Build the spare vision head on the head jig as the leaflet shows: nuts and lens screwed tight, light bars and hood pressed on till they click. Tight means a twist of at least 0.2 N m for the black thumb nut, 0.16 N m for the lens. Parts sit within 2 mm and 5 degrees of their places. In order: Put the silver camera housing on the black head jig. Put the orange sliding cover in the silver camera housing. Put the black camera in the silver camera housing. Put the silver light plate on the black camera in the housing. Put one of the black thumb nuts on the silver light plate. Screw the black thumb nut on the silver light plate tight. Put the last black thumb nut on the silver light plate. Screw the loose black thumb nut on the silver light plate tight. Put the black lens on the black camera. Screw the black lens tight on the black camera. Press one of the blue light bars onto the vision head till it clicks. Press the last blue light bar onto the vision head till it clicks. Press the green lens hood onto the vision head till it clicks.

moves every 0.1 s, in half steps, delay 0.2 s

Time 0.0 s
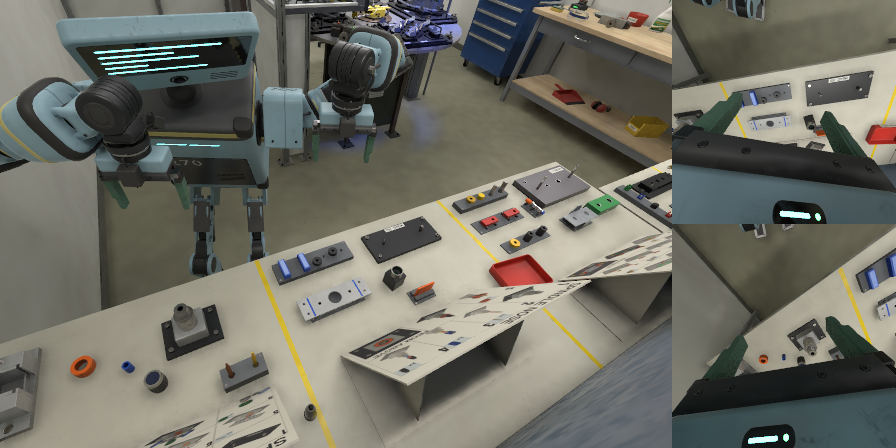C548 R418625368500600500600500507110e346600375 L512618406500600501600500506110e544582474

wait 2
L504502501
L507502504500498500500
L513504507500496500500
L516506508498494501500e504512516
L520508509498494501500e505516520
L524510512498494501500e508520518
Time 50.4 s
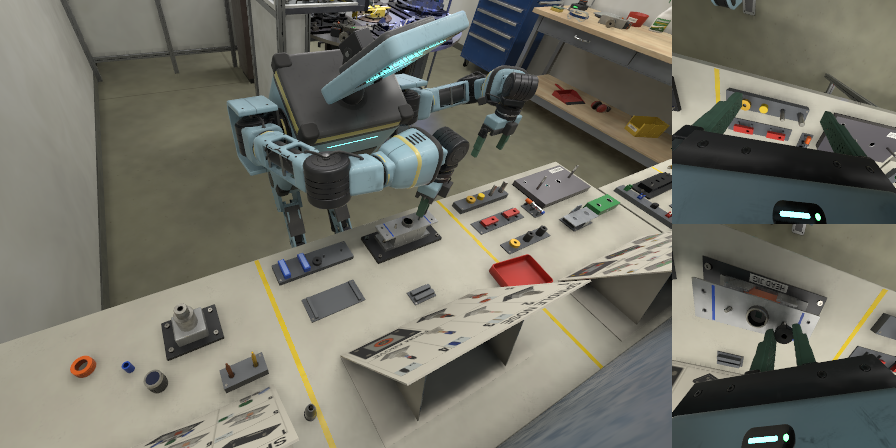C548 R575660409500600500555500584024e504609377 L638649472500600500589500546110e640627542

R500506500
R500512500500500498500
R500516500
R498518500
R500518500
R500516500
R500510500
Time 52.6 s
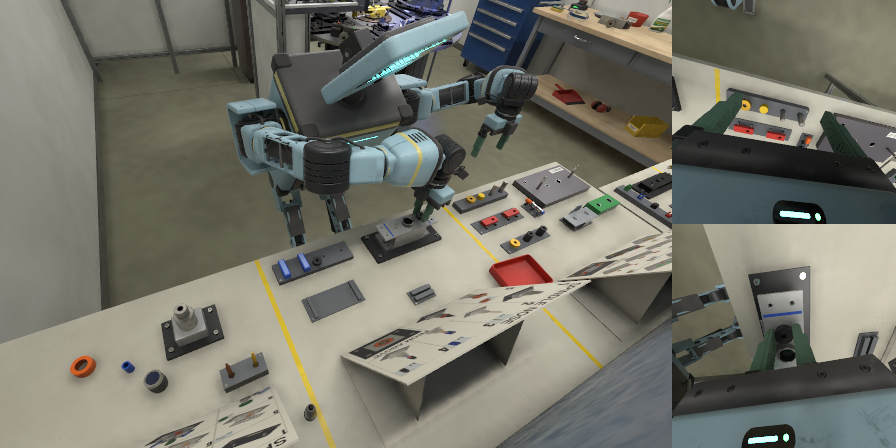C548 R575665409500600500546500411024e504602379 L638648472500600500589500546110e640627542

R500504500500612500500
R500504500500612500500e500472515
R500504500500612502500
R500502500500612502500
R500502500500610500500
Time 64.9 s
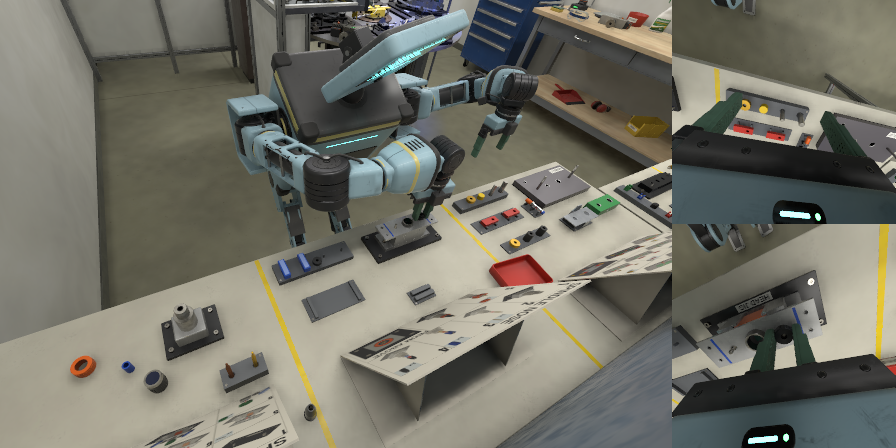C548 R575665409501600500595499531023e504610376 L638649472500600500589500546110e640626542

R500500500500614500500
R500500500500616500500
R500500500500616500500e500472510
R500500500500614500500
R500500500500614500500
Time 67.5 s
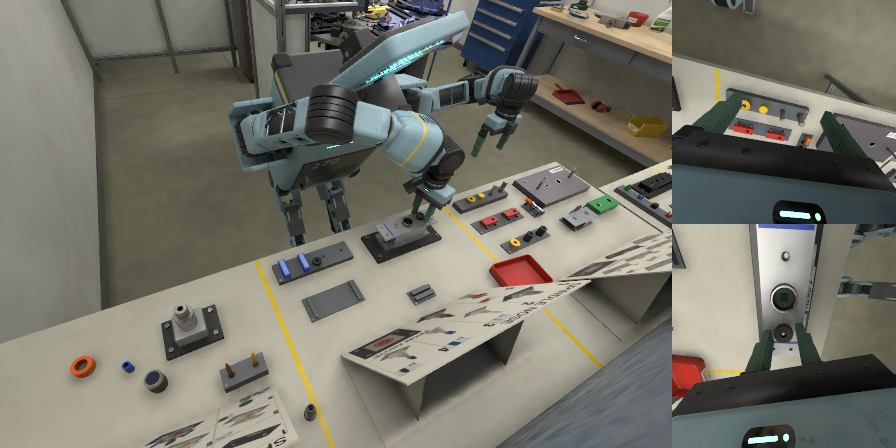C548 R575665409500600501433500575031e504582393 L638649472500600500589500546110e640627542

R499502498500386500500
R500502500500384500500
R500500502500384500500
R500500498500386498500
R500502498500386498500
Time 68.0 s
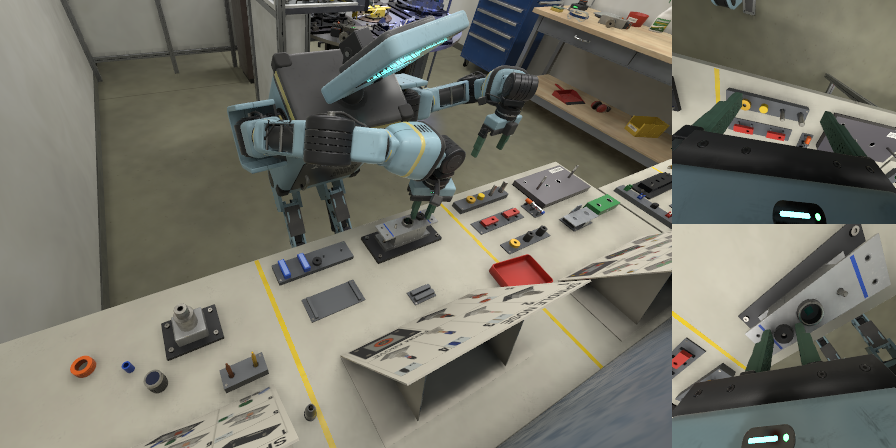C548 R575665409500600500401500484031e504592384 L638649472500600500589500546110e640627542

R500502500500386500500
R500500500498384500500
R500500500500384500500e500520492
R498500500500386500500
R500500498500386500500
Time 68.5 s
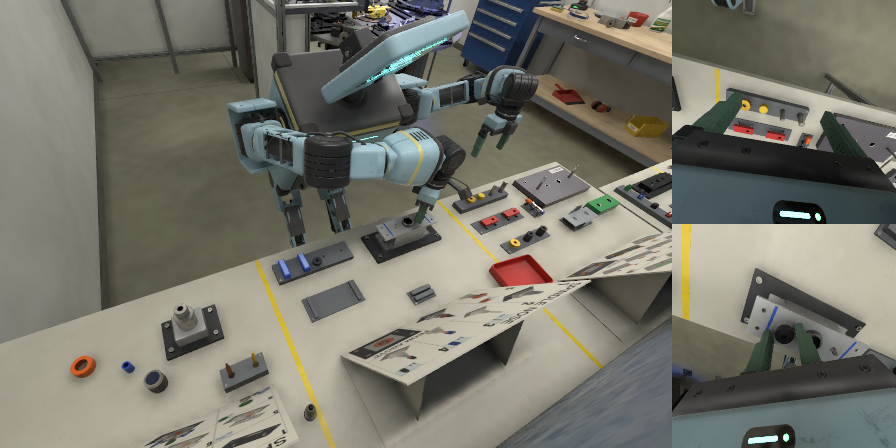C548 R575665409500600500467500406031e504600380 L638649472500600500589500546110e640627542

R500500500500384500500
R500502500500384500500
R500502500500384500500e500518494
R500502500502386500500
R500500500502386500500
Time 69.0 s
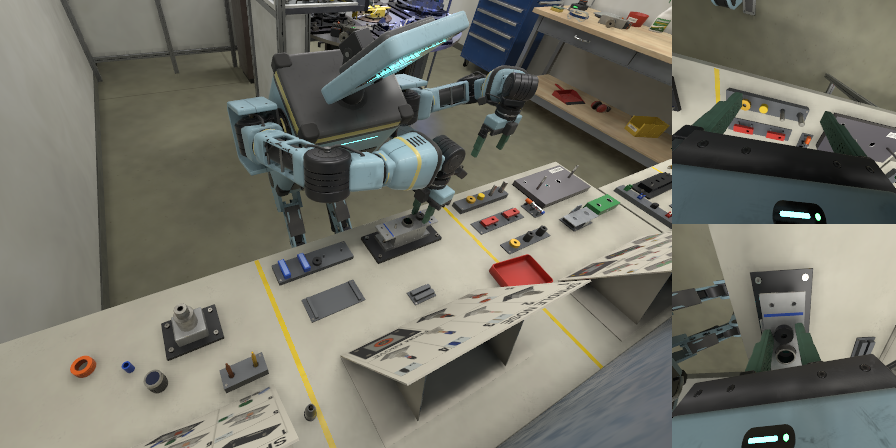C548 R575665409500600500568500427031e504606377 L638648472500600500589500546110e640627542

R500500500500388500500
R500500500500388500500e500502500
R500500500500388500500
R501500496500386500500e497504497
R500500500500384500500
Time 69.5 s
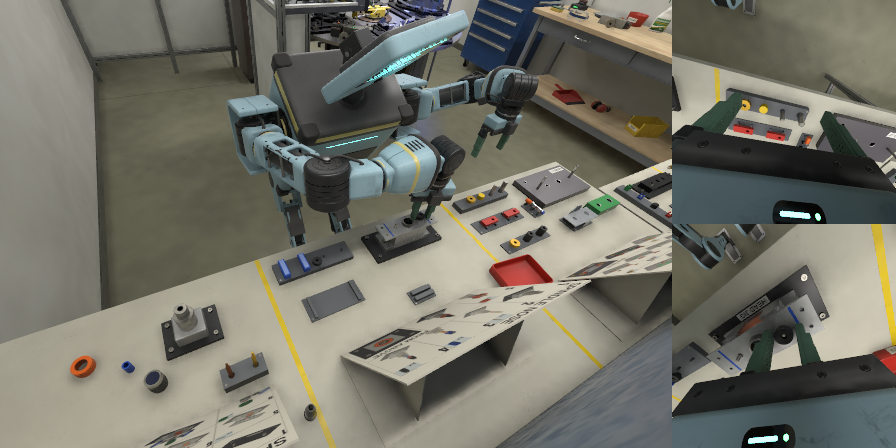C548 R575665410500600500597500523031e504610376 L638649472500600500589500546110e640627542

R500502500500384500500
R499502498500384500500
R500500500500390500483
R500500500500428500500
R500500502500472500500
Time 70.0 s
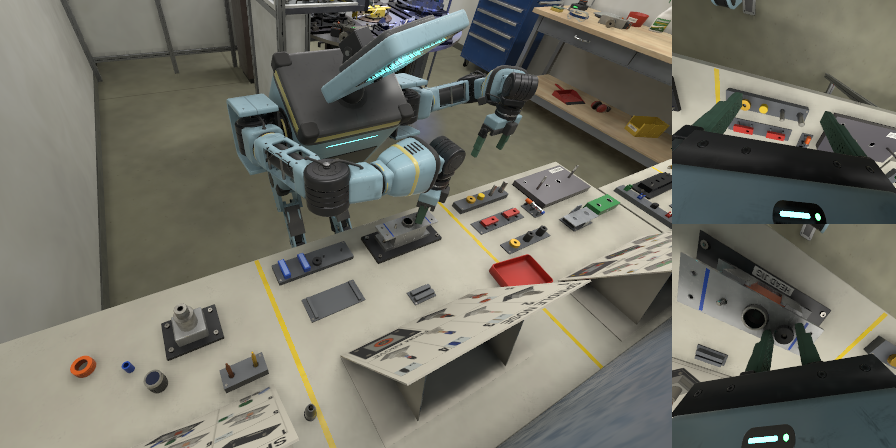C548 R575665409500600500526500597031e504613376 L638649472500600500589500546110e640626542

hold
hold
hold
R500500500500548500500
R500500500500598500500e498484501 Le498500500
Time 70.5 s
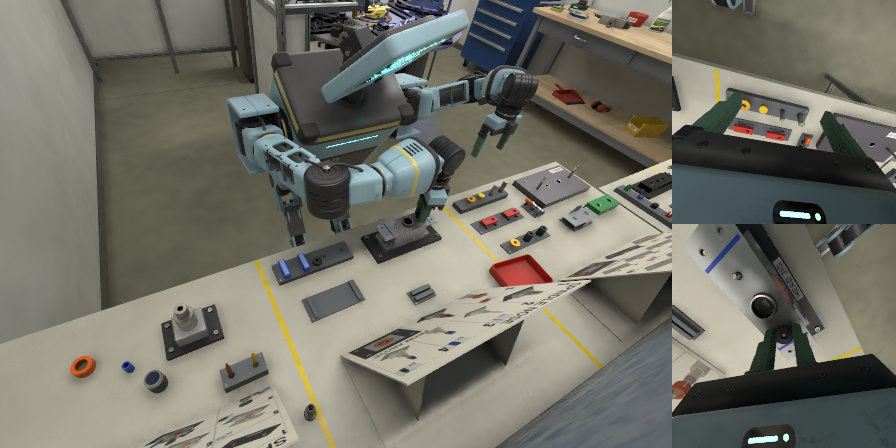C548 R575665409500600500493500600024e505615376 L638649472500600500589500546110e640626542

R500500500500616500500
R500500500500614500500
R500500500500614500500
R500500500500616500500e497480503
R500500500500616502500
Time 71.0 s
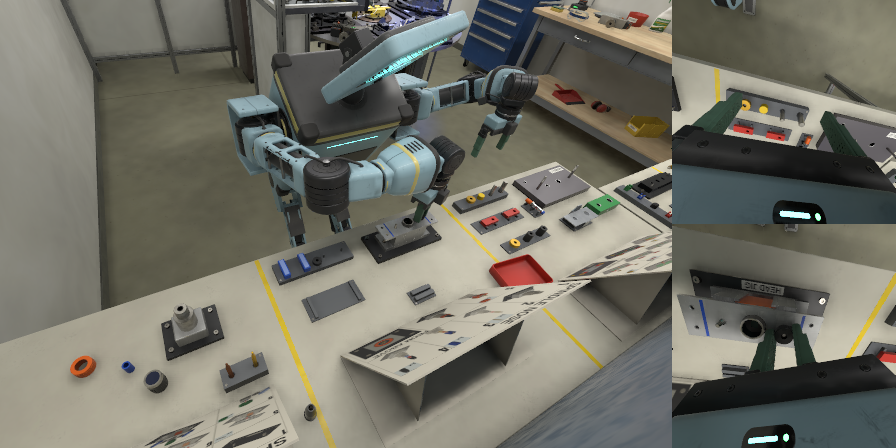C548 R575665409501600500573499568024e504612376 L638649472500600500589500546110e640626542

R500500500500616502500
R500500500500616500500
R500500500500616500500
R500500500500614500500e502476509
R500500500500616502500
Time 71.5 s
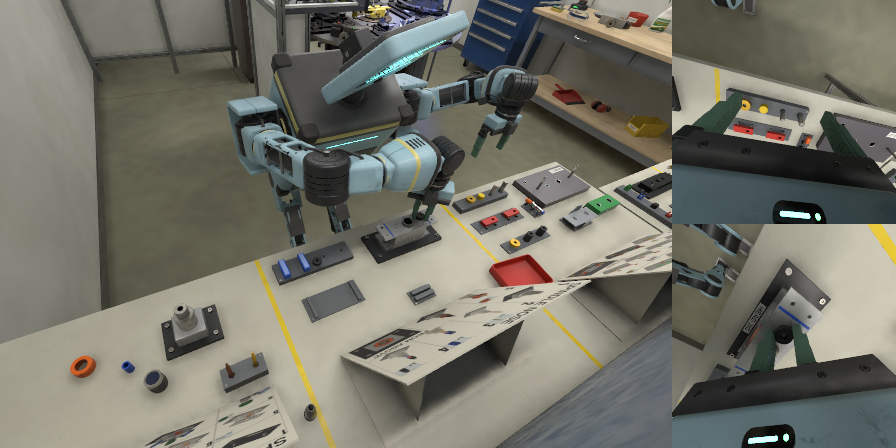C548 R575665409501600500594500467024e504607377 L638649472500600500589500546110e640626542

R500498500500616502500
R500498500500616500500
R500498500500616500500e499470512
R502498500500616500500
R502498500500614500500
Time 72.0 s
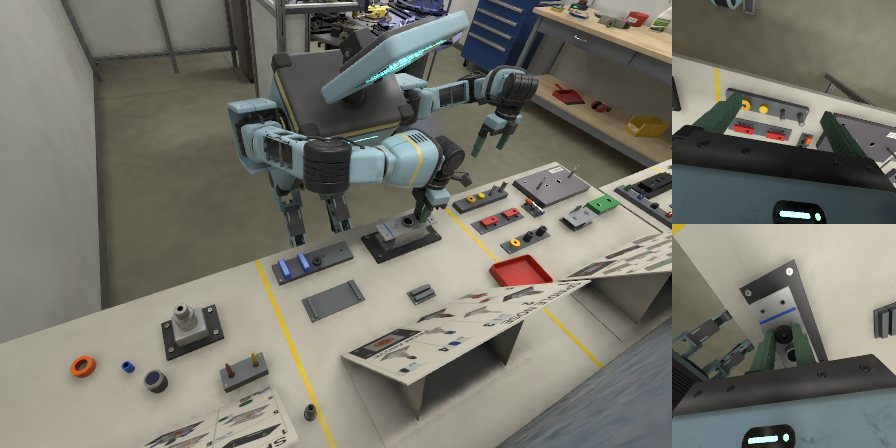C548 R575665409500600500526500404024e503601379 L638649472500600500589500546110e640626542

R502498500500614500500
R502498500500616500500
R501498502500616500500e501466521
R501498502500614500500
R501498502500616500500
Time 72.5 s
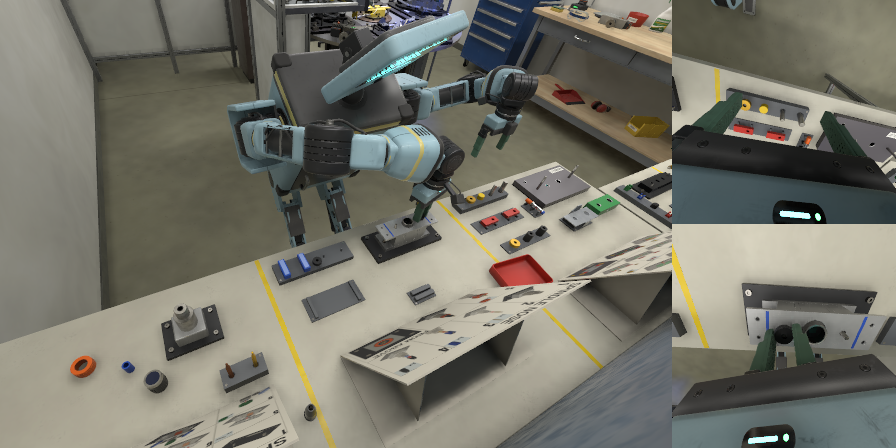C548 R575666409500600500420500440024e503594382 L638649472500600500589500546110e640626542

R501498502500616500500
R501498502500616500500
R501498502502614500500
R501496502502606500514e504468532
R501496502500568502507
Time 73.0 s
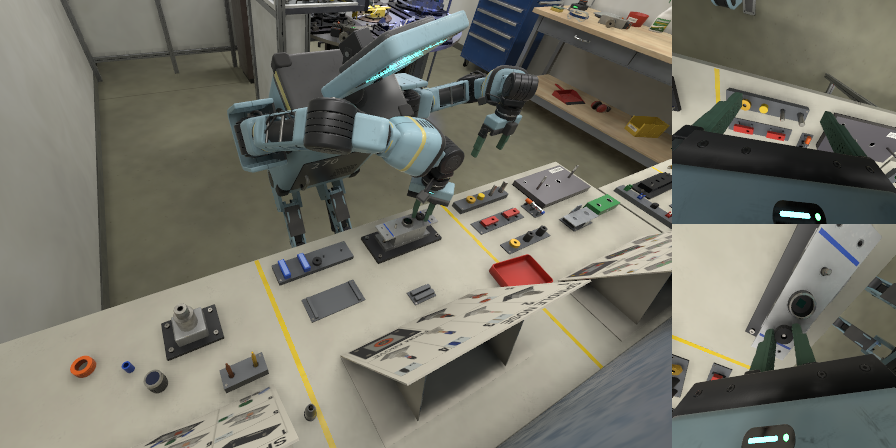C548 R575666409501600500409501542024e504586389 L638649472500600500589500546110e640626542

R500498500500526502500
hold
hold
hold
hold
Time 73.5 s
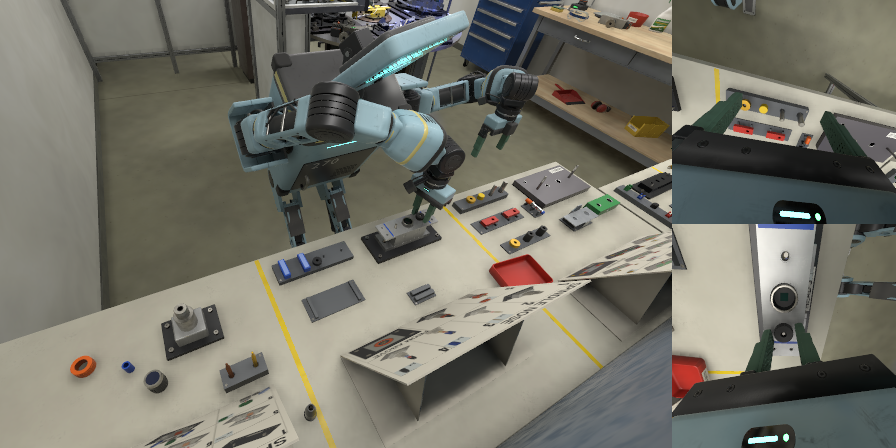C548 R575665409500600500434500575031e505581393 L638649472500600500589500546110e640626542

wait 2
R500502500500452500500e496522476
R500502500500404500500e495546455
R499500498500388498500
R500500498500386498500
R500500500500386500500
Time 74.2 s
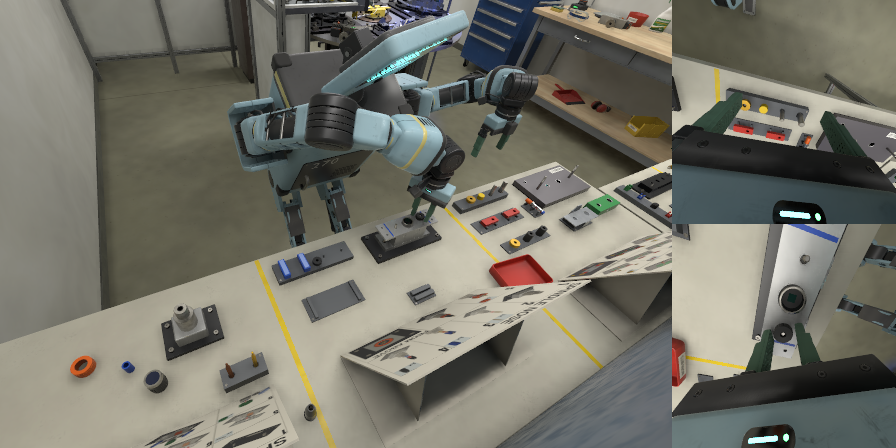C548 R575665409500600500418500557031e504586389 L638648472500600500589500546110e640626542

R500500500500386500500
R500500498500386500500
R500502498500386500500
R500502500500386498500e501524488
R500502500500386498500
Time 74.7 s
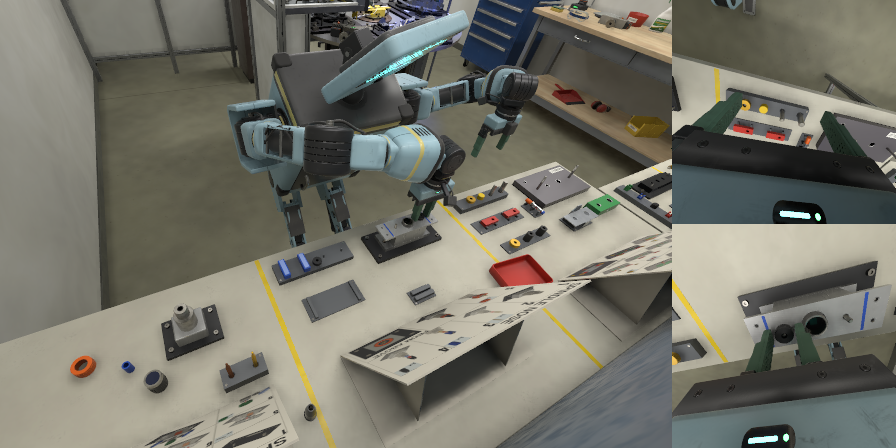C548 R575665409500600500416500446031e503595382 L638649472500600500589500546110e640626542

R498500500500386500500
R500500500500386500500
R500500500500386500500
R500502500500386500500e498516493
R500502500500386498500
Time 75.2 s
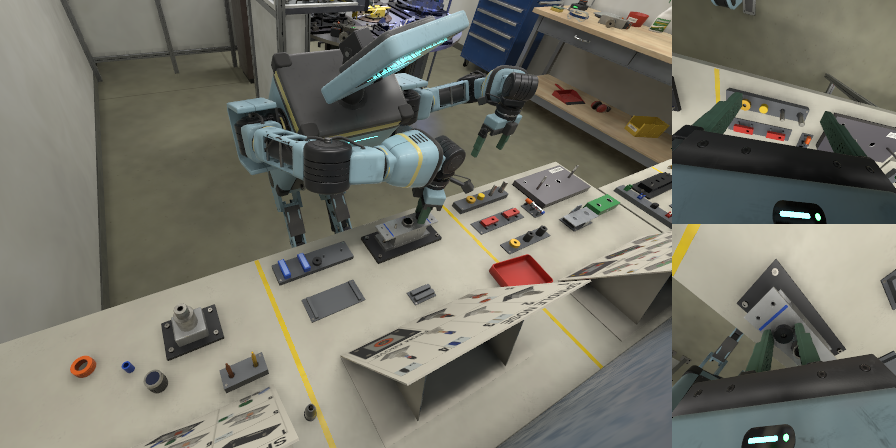C548 R575665409500600500507500400031e504602379 L638649472500600500589500546110e640626542

R500500500500386498500
R500500500500386500500
R500500500500386500500
R500500500500386500500
R500500500500386500500e502510499
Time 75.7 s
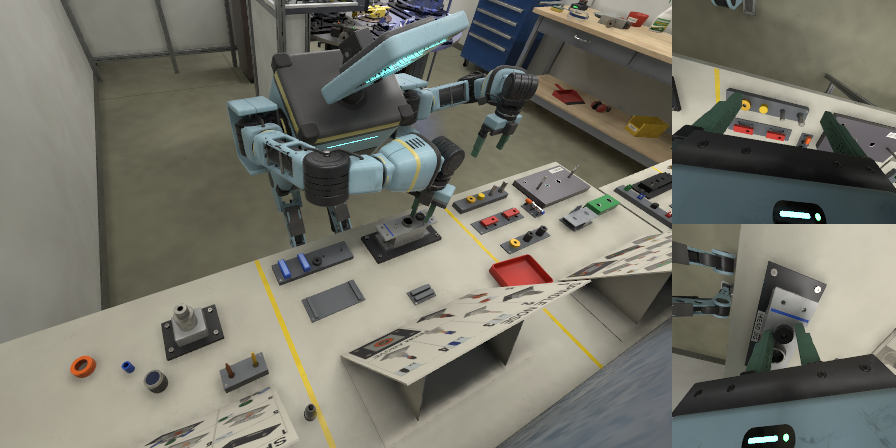C548 R575665409500600500591500458031e504608377 L638648472500600500589500546110e640626542

R500500500500388500500e500500500
R500502498500390500500
R500502500500388500500
R500500500500388500500e500510498
R500500498500386500500
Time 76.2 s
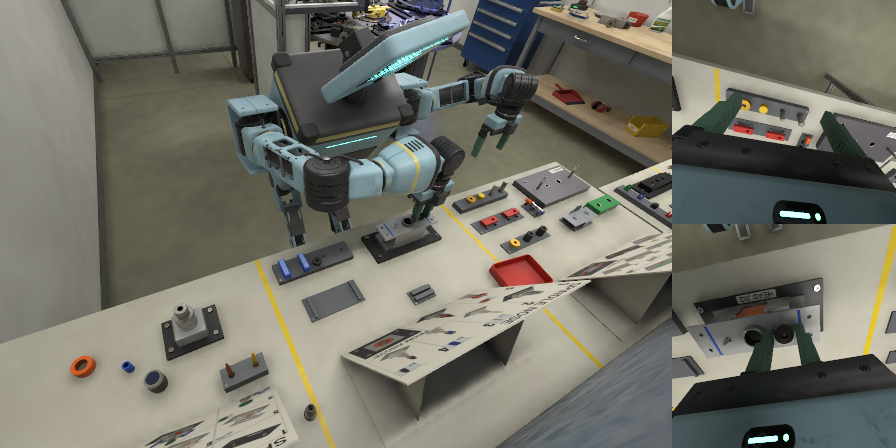C548 R575665409500600500581500558031e504611376 L638649472500600500589500546110e640626542

R500500500500390500484
R500502500500428500500
R500500500500472500500
hold
hold
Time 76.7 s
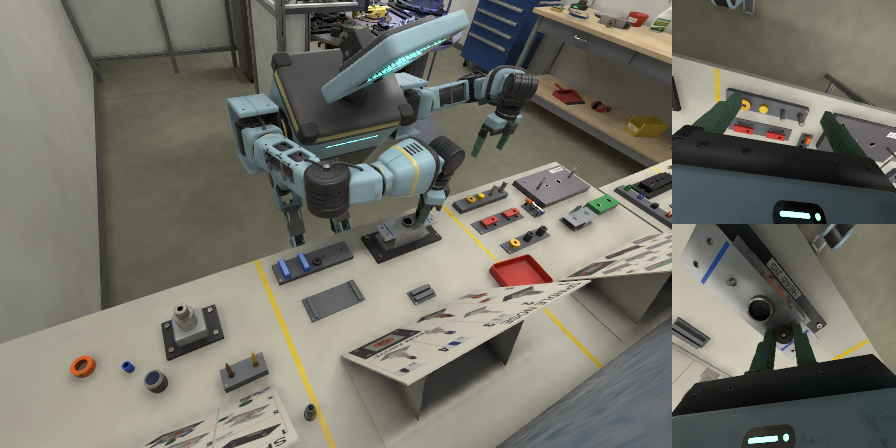C548 R575665409500600500502500600024e504614376 L638649472500600500589500546110e639626542

hold
R500500500500544500500
R500500500500590500500
R500500500500606500500e499480504
R500500500500606500500
R500500500500608500500
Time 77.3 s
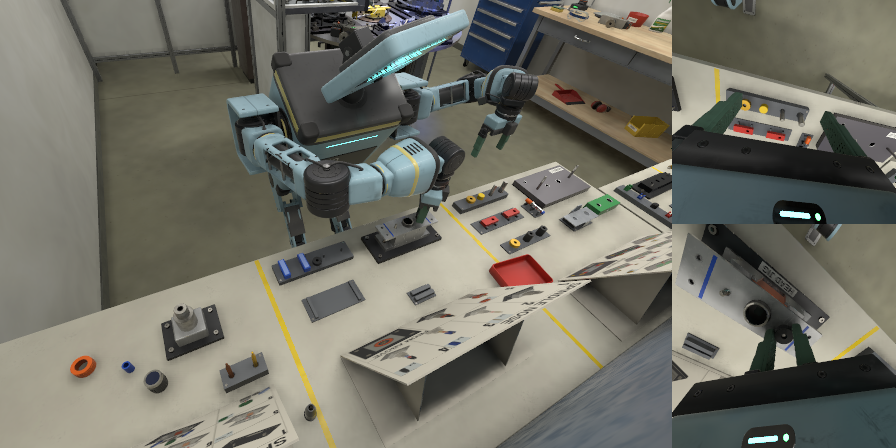C548 R575665409500600500531500595024e504614376 L638649472500600500589500546110e639626542

R500500500500608502500
R500500500500606502500
R500500500500606500500
R500500500500606500500
R500500500500608502500e500474508
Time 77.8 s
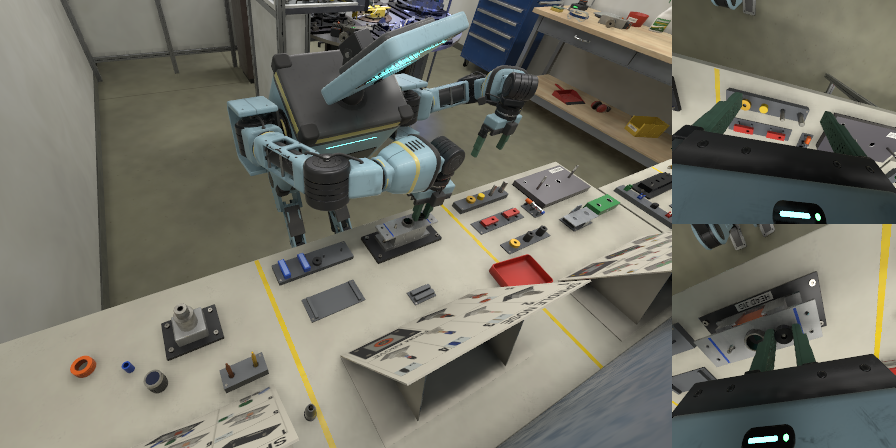C548 R575666409500600500597500525024e504609377 L638648472500600500589500546110e640627542

R500500500500608502500
R500500500500606500500
R500498500500606500500
R502498500500608502500
R502498500500606502500
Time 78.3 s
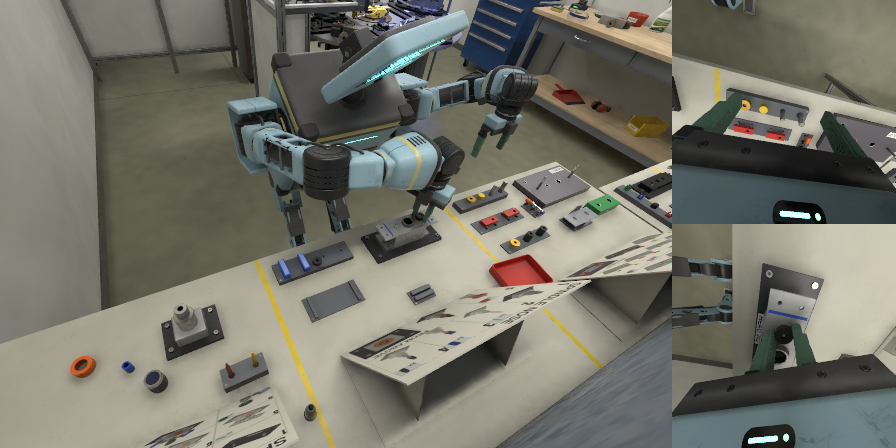C548 R575666409501600500574500432024e503604378 L638649472500600500589500546110e640626542

R502498500500606500500e500476510
R502498500500606500500
R502498500500608500500
R502498500500608500500e502470517
R502498500500608500500
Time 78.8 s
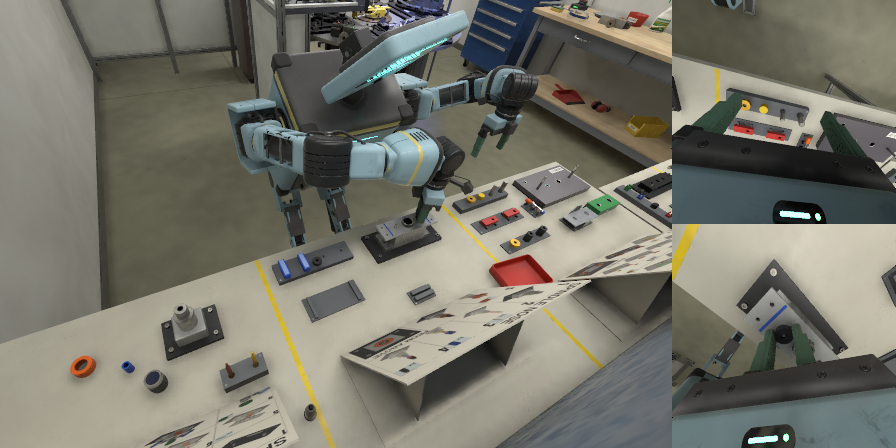C548 R575666409500600500483500401024e503598380 L638648472500600500589500546110e640626542

R502498500500606500500
R502498500500606500500
R502498500500606502500
R501498502500608502500
R501498502500608500500e503464530
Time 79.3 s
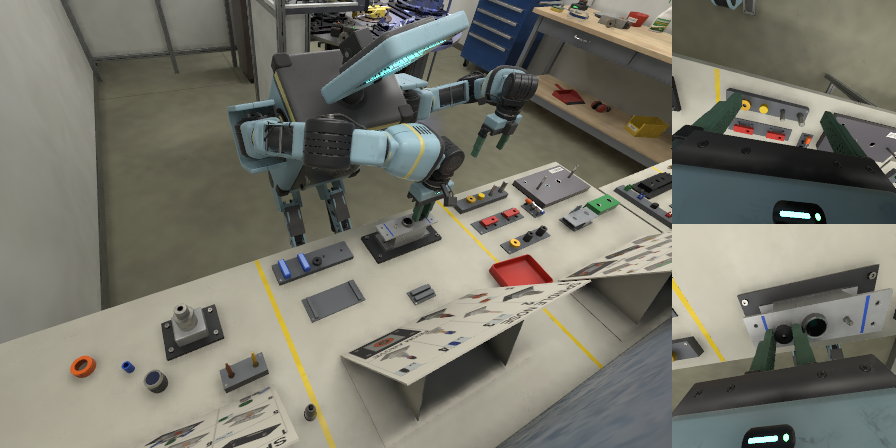C548 R575666409500600501408501461024e503591384 L638648472500600500589500546110e640626542

R501498502500600500500
R502498500500564500500
R500498500500526500500
hold
hold
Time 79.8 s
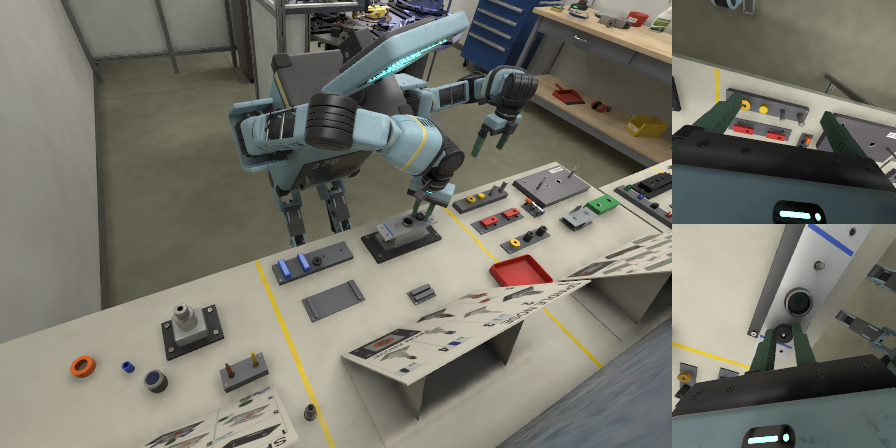C548 R575666409500600500410500544024e504584390 L638649472500600500589500546110e640627542

hold
hold
R498496500
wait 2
R499496498500510500500e498504493
R499496498500516500500e497512487
R498496500500514502500
R498496500
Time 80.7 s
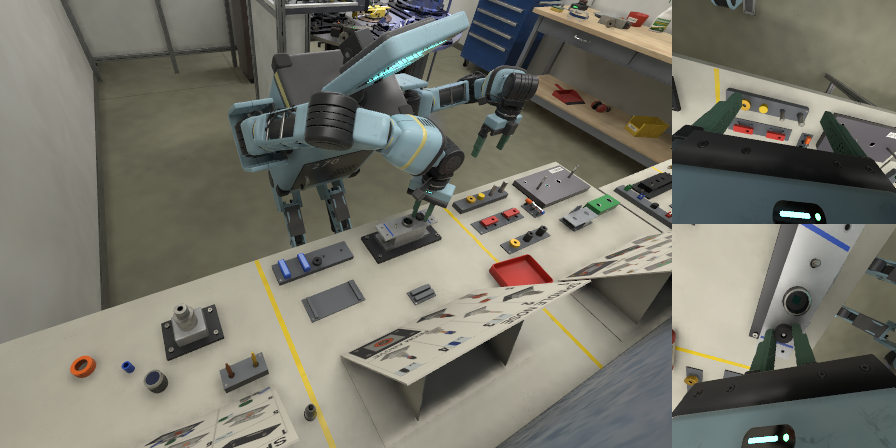C548 R575666409501600500412500548024e504584390 L638649472500600500589500546110e640626542

hold
hold
R498496500500510500500
R498496500500516500500
R498496500500514500500
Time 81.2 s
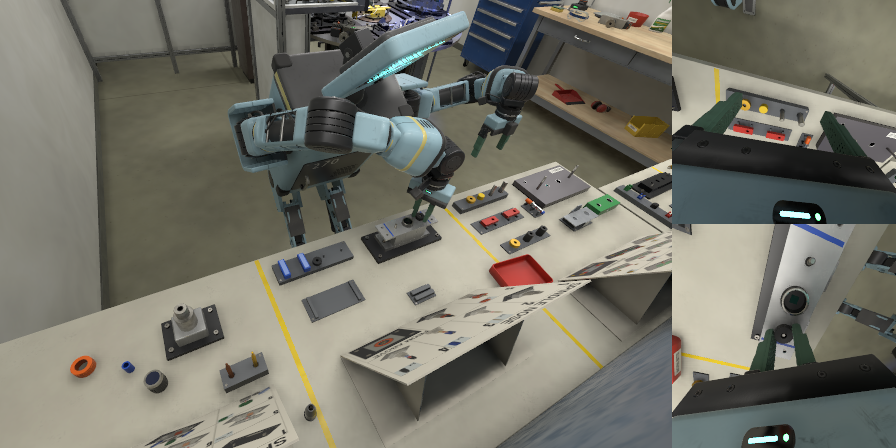C548 R575666409500600500415500553024e504585389 L638649472500600500589500546110e640627542

hold
hold
R500496502500508500500
R500496502500516500500
R500496502500514500500
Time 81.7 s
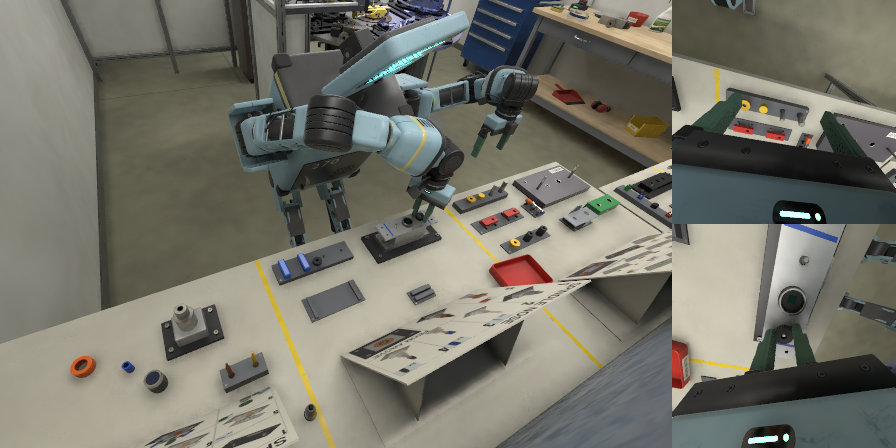C548 R575666409501600500419500559024e504585389 L638649472500600500589500546110e640627542

hold
hold
R498496500500500500514
R498496500500500500507
hold
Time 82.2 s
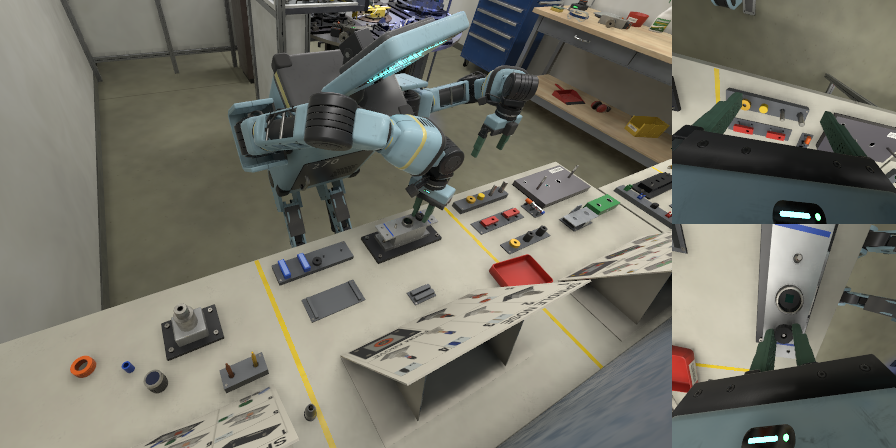C548 R575666409501600500424500565024e504584390 L638649472500600500589500546110e640627542

R500500500
hold
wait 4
R502502500
hold
R500502500
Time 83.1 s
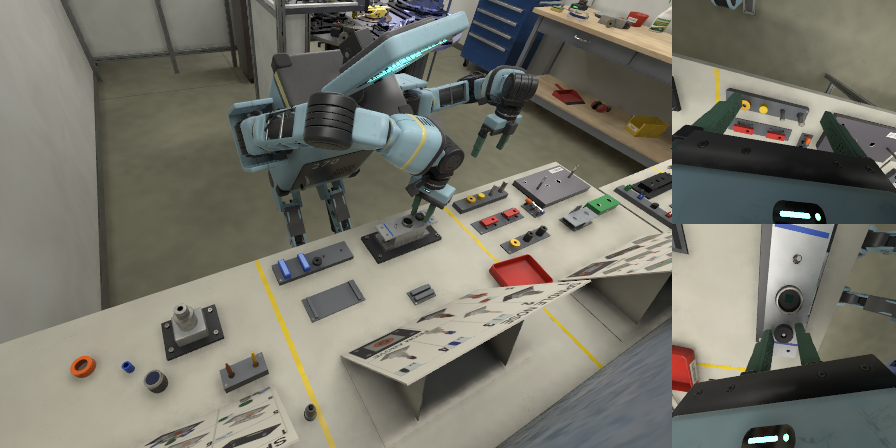C548 R575665409501600500424500565031e504584390 L638649472500600500589500546110e640627542

hold
hold
R496480499500490500500
R487462495500478500500
R465460485500458500500
R441474473500438502514e442504451
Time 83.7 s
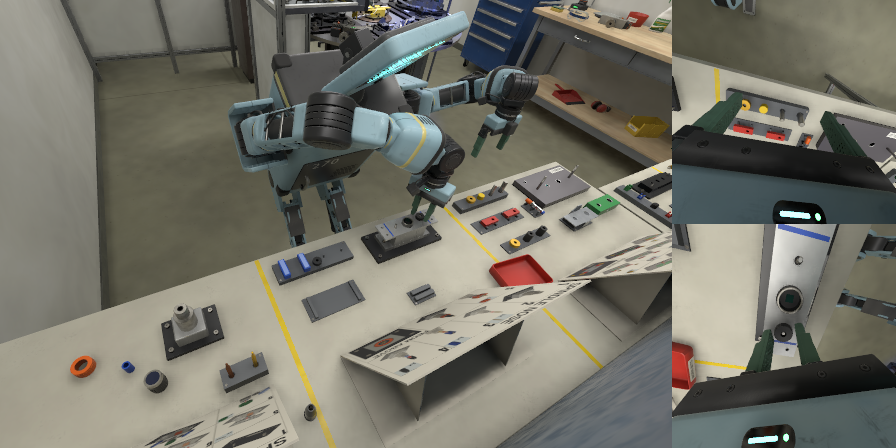C548 R574663409501600500421500561031e503584390 L638649472500600500589500546110e640627542

R426486465500428500500e429516439
R420496464500426500500
R419502463500424500500
R420504464500422502500
R420508464500422502500
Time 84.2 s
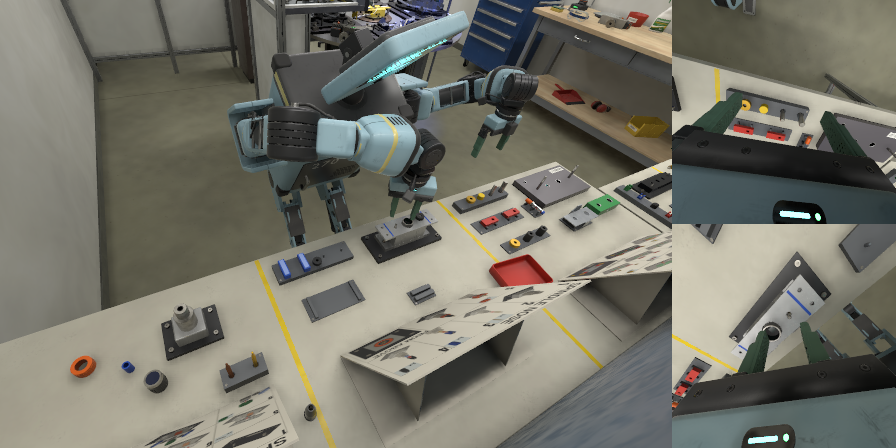C548 R557658401501600500400501505045e487584378 L638649472500600500589500546110e640626542

R419508463500422500500
R419508463502422500500
R419508463500422502500e415524479
R420510466500422502500e413524484
R420510466500422500500e412532488
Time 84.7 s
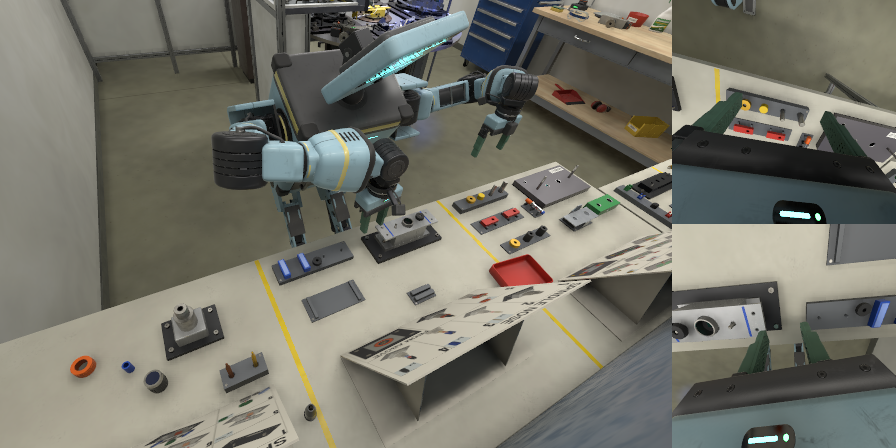C548 R535660391501600500422501437045e464592367 L638649472500600500589500546110e640626542

R420514464500422500500e409538492
R420518464500424502500e412536499
R426522467500428502500e417536504
R433526471500432500500e428536509
R448532477500440500500
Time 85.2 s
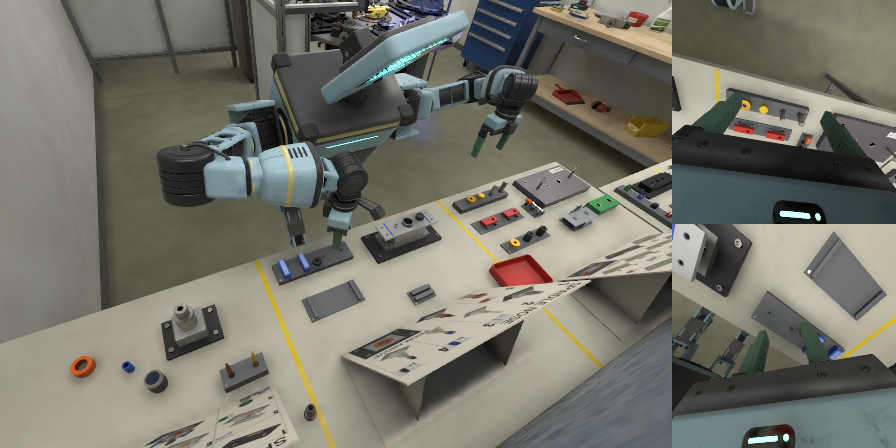C548 R513663381500600500483500401045e440601365 L638649472500600500589500546110e640626542

R461534482500450502500
R478532490500464502500
R491524496500476500500
R496514499500486500500
R500506500
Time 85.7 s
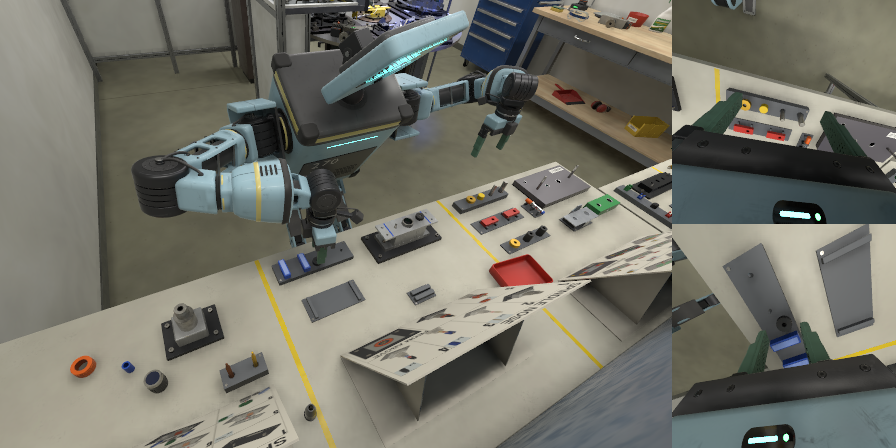C548 R502672376500600500529500404045e426609366 L638649472500600500589500546110e640626542

hold
hold
R500500500
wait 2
R498518500
R498536500
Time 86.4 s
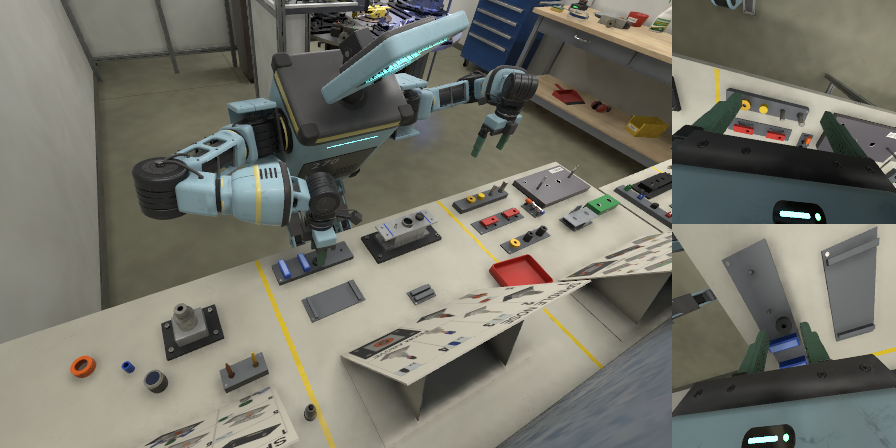C548 R502673376500600500533500406045e425611366 L638649472500600500589500546110e640626542

R498536500
R500526500
hold
R500504500
hold
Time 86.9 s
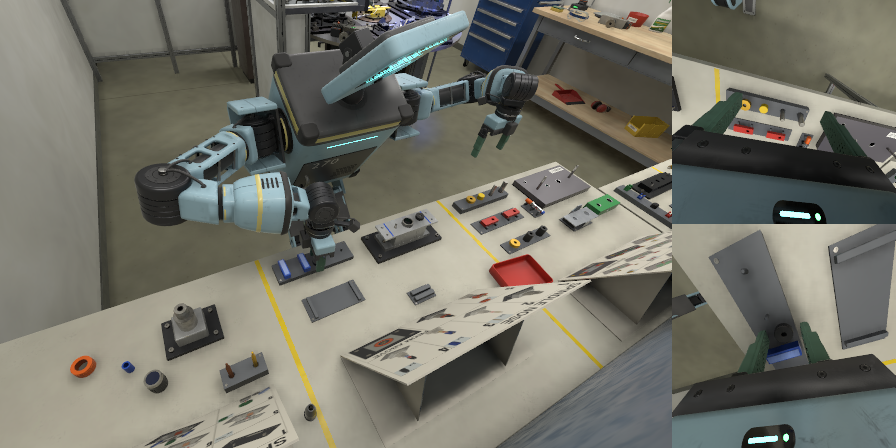C548 R502680376500600500533500405045e426614365 L638649472500600500589500546110e640626542

R500500500500500500460
R500500500500500500460
R500500500500500500460
R500500500500500500472
hold
hold
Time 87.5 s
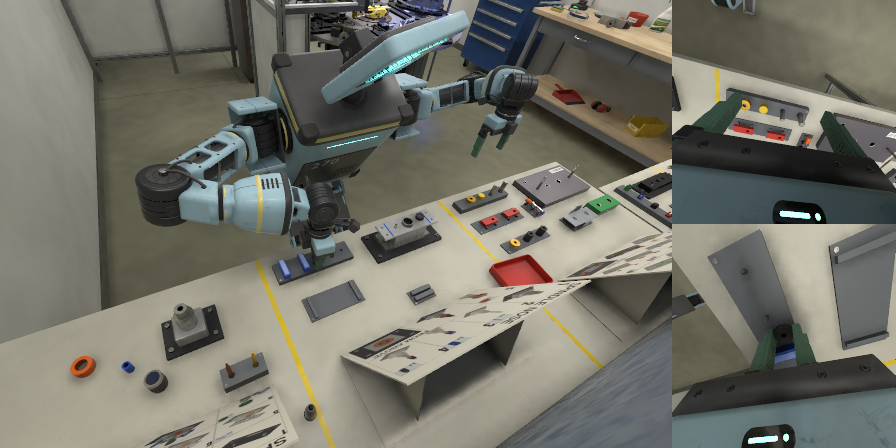C548 R502680376500600500533500406024e426614365 L638649472500600500589500546110e640626542

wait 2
R503476503500490500500
R513450505500478500500e510468502
R537440516500460500500
R564442526502440500500
R582448535502428500500
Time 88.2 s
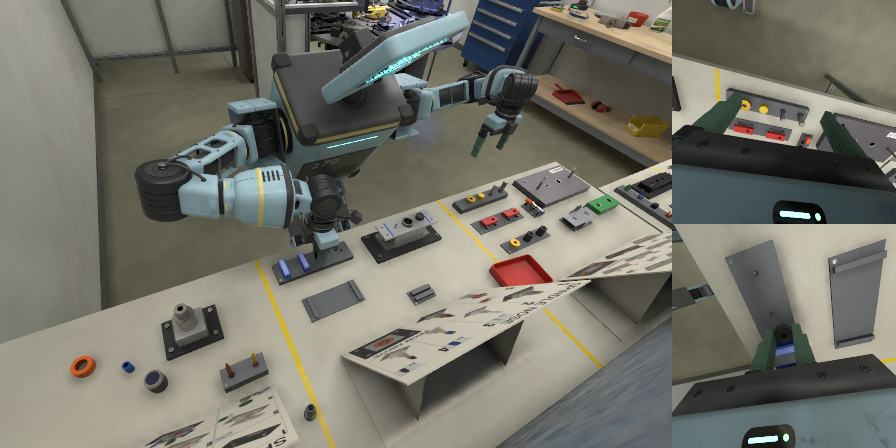C548 R504673377500600499543499410023e427611365 L638648472500600500589500546110e640626542

R591454539500424500500
R595460542500422500500e609474494
R597464543500422500500e611480501
R599468541500422498500e605484508
R597472543500424498500
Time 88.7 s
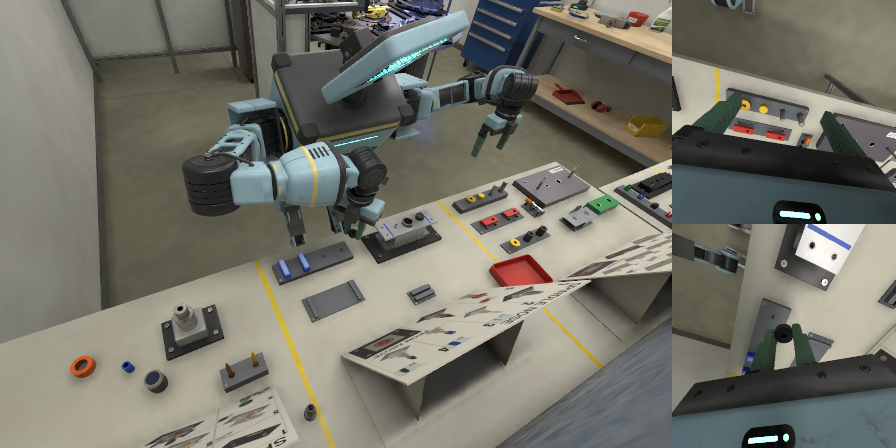C548 R525661386500600500588500452023e451603362 L638648472500600500589500546110e640626542

R589478539500430500500
R582488535500438500500
R565502527500448498500
R547516520500460498500
R524524510500474500500
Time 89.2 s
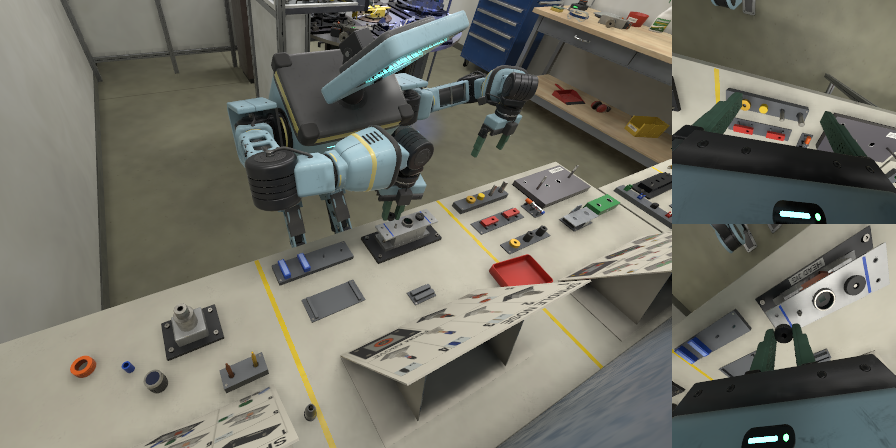C548 R551655398499600500598501522023e478602366 L638649472500600500589500546110e640626542

R509524504500488500500
R502516500
R498506500
hold
hold
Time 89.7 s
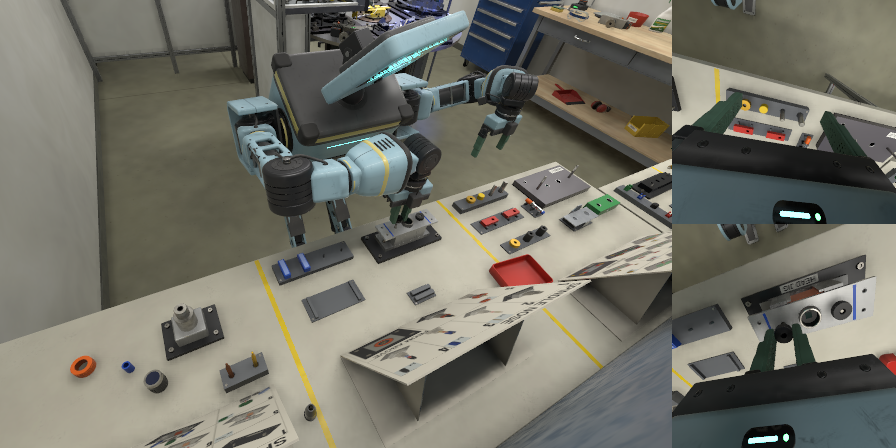C548 R556660400500600500593500537023e486606367 L638649472500600500589500546110e640626542

R500500500
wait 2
R500504500
R500508498499498498500
R500514498
R500518500500500500500
R500520500
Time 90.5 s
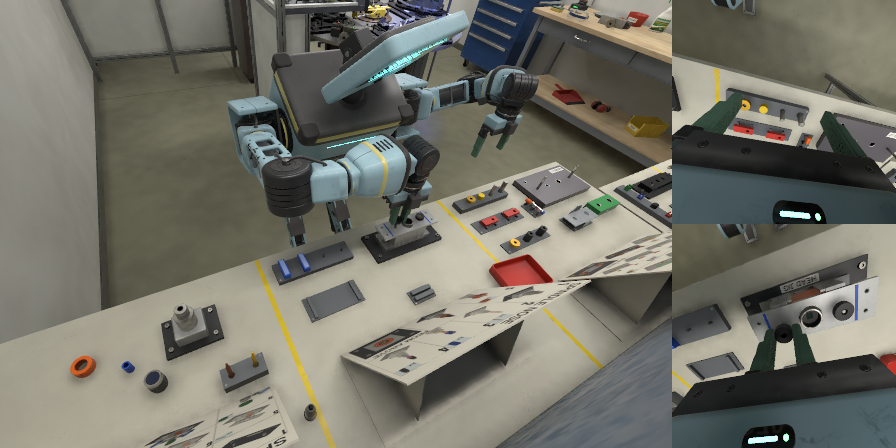C548 R556661400501600499592499538023e485606367 L638649472500600500589500546110e640626542

R502518500
hold
hold
hold
R500504500500548500500e497484503
R500504500500598500500
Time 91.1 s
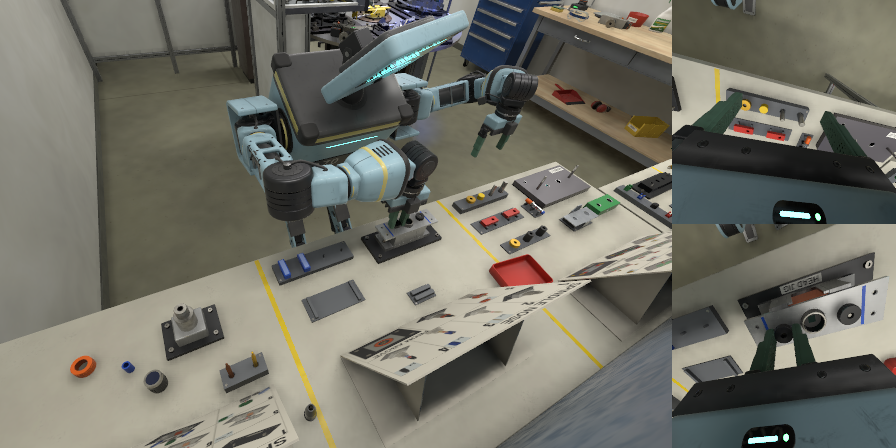C548 R556664400500600500593500538023e486608367 L638648472500600500589500546110e640626542

R500504500500616500500
R500504500500618500500
R500504500500618500500e500476508
R500504500500618500500
R502504500500618500500
